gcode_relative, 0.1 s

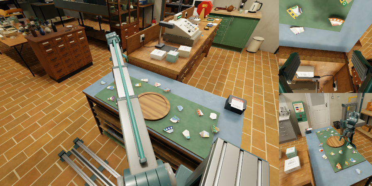R 699 -598 1076, 10 -38 -92, 97 25 0, 96. Base. Camera 4 103 1601, 43 -60 -68, -81 -59 0

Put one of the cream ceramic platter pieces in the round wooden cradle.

G91 G1 X3.4 Y-4.5 Z-13.0 A1.4 B0.5 C-2.0 S96.0
